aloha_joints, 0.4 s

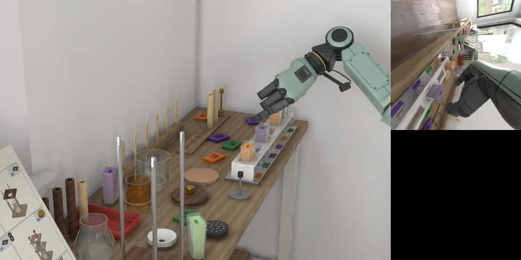R joints -14 -6 125 57 -97 -119, 396 271 129, 48 53 -69, -73 69 2, 35, tips 19 19 149, 20 93 150, 8 53 89, -13 49 79. Torso joints 653. Base. Camera -1054 955 681, 88 -30 -35, -32 -95 1
[-0.237, -0.106, 2.178, 0.989, -1.701, -2.085, 0.31, 0.019, 0.019, 0.149, 0.020, 0.093, 0.150, 0.008, 0.053, 0.089, -0.013, 0.049, 0.079, 0.653, 0.000, 0.000, 0.000]

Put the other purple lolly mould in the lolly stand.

[-0.291, -0.112, 2.209, 0.951, -1.651, -1.967, 0.31, 0.020, 0.018, 0.149, 0.020, 0.094, 0.150, 0.008, 0.053, 0.089, -0.013, 0.049, 0.079, 0.653, 0.000, 0.000, 0.000]
